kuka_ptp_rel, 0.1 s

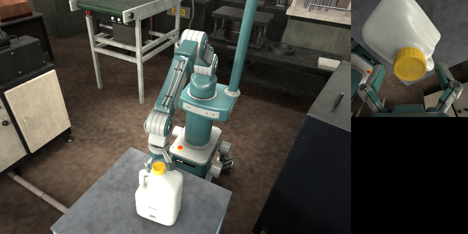R joints -6 49 69 0 62 130, 653 62 266, 0 0 -100, 82 -57 1, 70. Camera 1160 332 935, -73 -31 -61, -42 91 4

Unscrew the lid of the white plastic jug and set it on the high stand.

PTP_REL {A1 0.02, A2 0.02, A3 0.15, A4 0.00, A5 -0.17, A6 -0.02}
